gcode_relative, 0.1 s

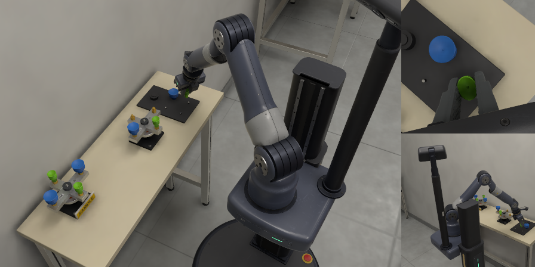R -212 -508 930, -16 -32 -93, -89 46 0, 21. Base. Camera 801 222 2062, -56 -37 -74, -55 84 0

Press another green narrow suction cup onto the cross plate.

G91 G1 X17.7 Y-6.6 Z12.4 A0.0 B0.1 C1.6 S17.6
